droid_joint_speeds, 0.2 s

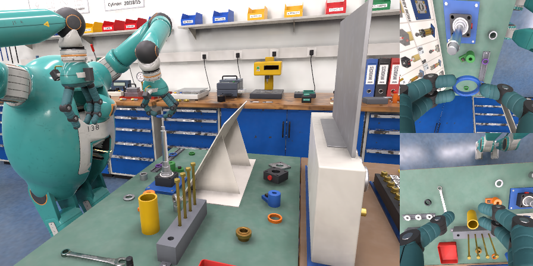R joints 96 91 -63 126 115 -96 -30, 325 -274 307, 0 0 -100, -1 100 0, 34, tips 0 -26 145, 12 25 146, -12 25 146. L joints 129 35 -104 100 -60 83 -101, 379 48 251, -1 30 -95, -100 -1 1, 30, tips 0 26 129, 12 -21 130, -12 -23 131. Torso joints 484. Base. Camera 856 -838 457, -34 90 -26, 94 34 -4

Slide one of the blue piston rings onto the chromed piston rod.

[0.00, -0.01, 0.00, 0.01, 0.00, 0.00, 0.02, 0.73, 0.000, 0.000, 0.000, 0.000, 0.000, 0.000, 0.000, 0.000, 0.000, -0.08, -0.42, 0.05, -0.57, 0.03, 0.09, -0.12, 0.87, 0.000, 0.000, 0.000, 0.000, 0.000, 0.000, 0.000, 0.000, 0.000, 0.001, 0.000, 0.000, 0.00]
